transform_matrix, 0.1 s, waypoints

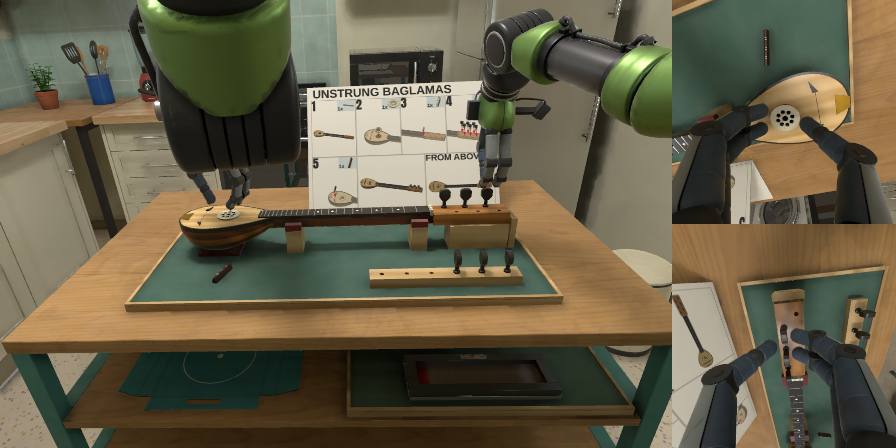R 628 -67 1022, 0 0 -100, -100 0 0, 15, tips 0 -16 145, 12 16 146, -12 16 146. L 598 410 1005, 0 0 -100, 35 94 0, 34, tips 0 26 145, 12 -25 146, -12 -25 147. Base. Camera -102 162 1289, 90 6 -44, 4 -100 -5
right matrix: 0.002 -1.000 -0.004 0.628 -1.000 -0.002 -0.002 -0.067 0.002 0.004 -1.000 1.022; gripper: 0.015; thumb: 0.000 -0.016 0.145; index: 0.012 0.016 0.146; middle: -0.012 0.016 0.146
left matrix: -0.935 0.354 -0.001 0.598 0.354 0.935 -0.001 0.410 0.001 -0.001 -1.000 1.005; gripper: 0.034; thumb: 0.000 0.026 0.145; index: 0.012 -0.025 0.146; middle: -0.012 -0.025 0.147
base: 0.000 0.000 0.000

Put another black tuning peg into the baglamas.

right matrix: -0.085 -0.996 -0.006 0.617 -0.996 0.085 -0.002 -0.064 0.003 0.005 -1.000 1.024
left matrix: -0.934 0.356 -0.002 0.598 0.356 0.934 0.000 0.410 0.002 -0.001 -1.000 1.005
base: -0.001 0.000 0.000
